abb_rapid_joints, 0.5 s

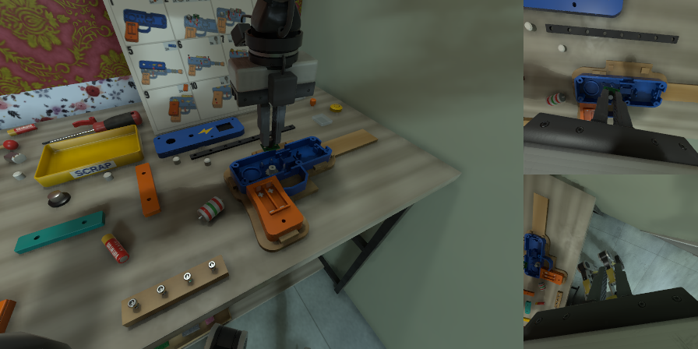R joints -5 136 37 102 -38 101 -129, 322 -269 242, 0 0 -100, -26 -97 0, 15. L joints 126 22 -113 97 -58 80 -84, 418 66 75, 0 0 -100, 51 -86 0, 10. Torso joints 210. Base. Head 12 45. Camera 120 17 286, 69 15 -71, 21 -98 0
T_ROB_R: MoveAbsJ [-5.2,135.8,36.8,102.4,-38.4,100.6,-129.5], vmax, fine, tool0;
T_ROB_R: g_MoveTo 15.3;
T_ROB_L: MoveAbsJ [126.4,22.2,-113.1,97.3,-57.6,79.7,-84.0], vmax, fine, tool0;
T_ROB_L: g_MoveTo 9.9;
Set_torso [210.0];
Set_base [0.0,0.0,0.0];
Set_head [12.1,45.0];

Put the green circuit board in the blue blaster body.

T_ROB_L: MoveAbsJ [125.4,23.0,-115.6,100.9,-59.5,75.8,-74.2], vmax, fine, tool0;
T_ROB_L: g_MoveTo 7.7;
